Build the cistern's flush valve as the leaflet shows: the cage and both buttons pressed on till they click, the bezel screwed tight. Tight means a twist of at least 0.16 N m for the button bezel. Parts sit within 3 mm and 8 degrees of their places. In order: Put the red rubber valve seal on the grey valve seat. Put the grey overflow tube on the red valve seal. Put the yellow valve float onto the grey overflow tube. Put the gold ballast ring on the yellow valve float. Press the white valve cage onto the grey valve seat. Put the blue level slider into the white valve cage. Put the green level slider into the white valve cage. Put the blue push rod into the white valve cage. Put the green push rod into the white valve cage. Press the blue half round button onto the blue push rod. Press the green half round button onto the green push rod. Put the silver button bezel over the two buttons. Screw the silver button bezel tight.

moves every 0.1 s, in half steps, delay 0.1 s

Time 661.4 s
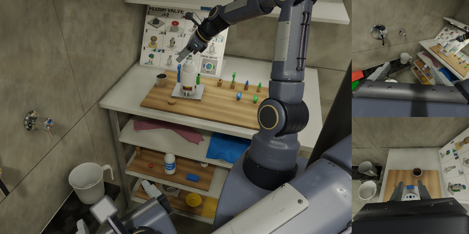C539 R505631511436575515524500597038e581551443 L473604319458544579583484553110e563547301

R589494507
R595518508502504503500
R597528508501504504500
R597536508500504503500
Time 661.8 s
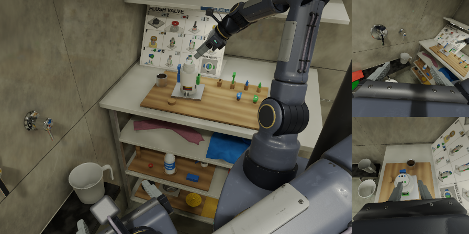C539 R525633513435573518526500596042e585549439 L473604319458544580583484553110e563547301

R595538508501504502500
R595540508501504502500
R595540508500504503500
R595538508500504503500
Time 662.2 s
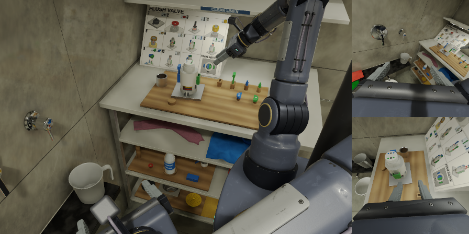C539 R546641515434572520529500596042e585551441 L473604319458544580583484553110e563547301

R590538509501502502500
R578540506501502502500e511518534
R556538504501502502500
R530520502
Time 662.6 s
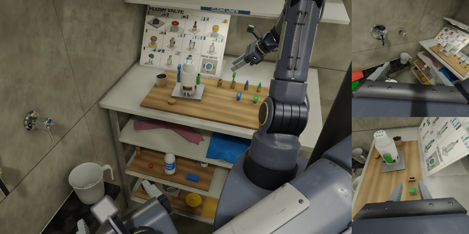C539 R562649516433571522531500595042e587554448 L473604319458544580583484553110e563547301

hold
hold
R499500498
R499502498
